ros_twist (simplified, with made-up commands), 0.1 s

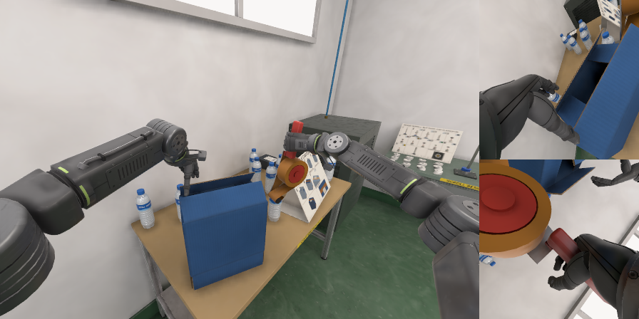R 700 -482 449, 92 -37 -13, 36 93 -8, 0, tips 9 16 104, 17 32 89, 4 24 67, -7 21 69, -16 27 73. L 662 -104 381, 1 0 -100, -90 44 0, 81, tips 12 10 103, 18 -90 104, 4 -90 105, -10 -90 102, -23 -87 86. Base. Head -23 24. Camera 141 -40 684, 84 -36 -41, -39 -92 0

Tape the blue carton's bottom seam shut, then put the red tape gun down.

right_twist: {linear: {x: 0.000, y: 0.000, z: 0.000}, angular: {x: 0.00, y: 0.00, z: 0.00}}
right_gripper: {position: 0.001}
right_thumb: {thumb_x: 0.000, thumb_y: 0.000, thumb_z: 0.000}
right_index: {index_x: 0.000, index_y: 0.000, index_z: 0.000}
right_middle: {middle_x: 0.000, middle_y: 0.000, middle_z: 0.000}
right_ring: {ring_x: 0.000, ring_y: 0.000, ring_z: 0.000}
right_little: {little_x: 0.000, little_y: 0.000, little_z: 0.000}
left_twist: {linear: {x: -0.001, y: 0.000, z: -0.070}, angular: {x: 0.00, y: 0.00, z: 0.00}}
left_gripper: {position: 0.067}
left_thumb: {thumb_x: 0.000, thumb_y: -0.050, thumb_z: 0.000}
left_index: {index_x: 0.000, index_y: 0.050, index_z: 0.000}
left_middle: {middle_x: 0.000, middle_y: 0.060, middle_z: 0.000}
left_ring: {ring_x: 0.000, ring_y: 0.060, ring_z: 0.000}
left_little: {little_x: 0.000, little_y: 0.040, little_z: 0.020}
cmd_vel: {linear: {x: 0.000, y: 0.000}, angular: {z: 0.00}}
head: {pan: 0.00, tilt: 0.00}
